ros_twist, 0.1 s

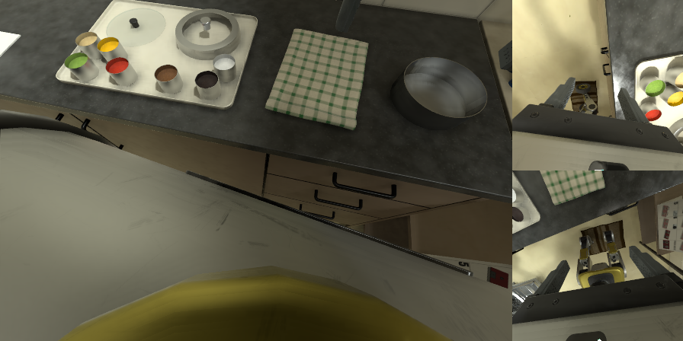R 275 -50 1181, 0 0 -100, 0 -100 0, 110. L 186 673 1002, 0 0 -100, 97 -26 0, 79. Base. Head 20 69. Camera 92 19 1273, 34 12 -93, 34 -94 0

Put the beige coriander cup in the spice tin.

right_twist: {linear: {x: 0.000, y: 0.000, z: 0.000}, angular: {x: 0.00, y: 0.00, z: 0.00}}
right_gripper: {position: 0.110}
left_twist: {linear: {x: 0.004, y: 0.000, z: 0.001}, angular: {x: 0.00, y: 0.00, z: 0.00}}
left_gripper: {position: 0.079}
cmd_vel: {linear: {x: -0.001, y: 0.000}, angular: {z: -0.56}}
head: {pan: 0.00, tilt: 0.00}
